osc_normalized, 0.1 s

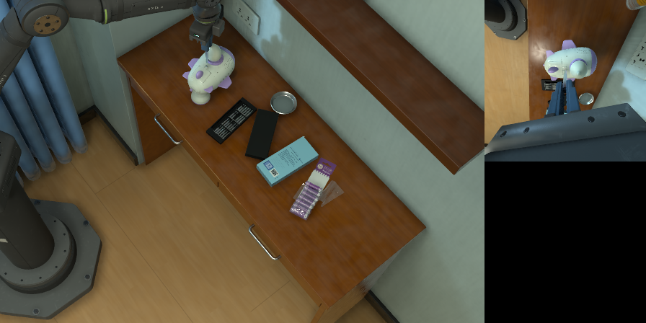R 369 -600 229, 0 0 -100, 95 -33 0, 7. Camera -712 -754 1701, 45 1 -89, 11 -99 4

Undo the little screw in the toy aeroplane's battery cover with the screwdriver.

[0.000, 0.000, 0.000, 0.002, 0.000, 0.315, 1.00]
